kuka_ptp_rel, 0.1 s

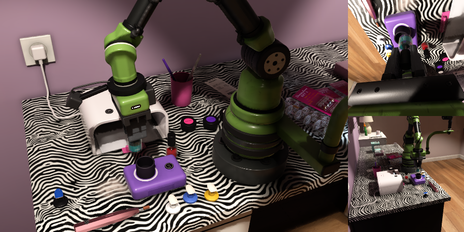R joints 5 32 114 -12 45 -16, 274 -23 150, -8 0 -100, 0 -100 0, 18. Camera 422 545 588, -31 -76 -57, -93 38 0

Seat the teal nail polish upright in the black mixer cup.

PTP_REL {A1 -0.37, A2 0.44, A3 1.16, A4 0.57, A5 -1.86, A6 0.84}
GRIP(12.5)
